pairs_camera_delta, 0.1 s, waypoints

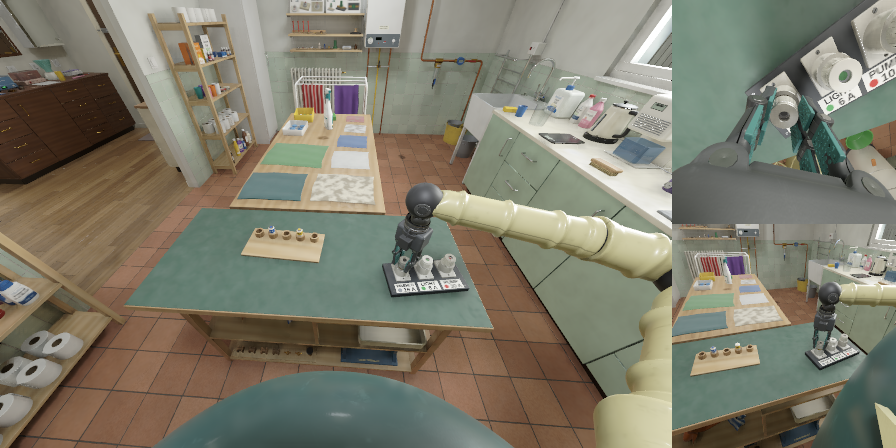R 214 114 698, 0 74 68, 69 49 -54, 31. Camera 645, 0 -73 -68

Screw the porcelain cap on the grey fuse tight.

position x=+0 y=+1 z=+1 rotation rx=+0.0 ry=+20.1 rz=+18.5 grip=-5
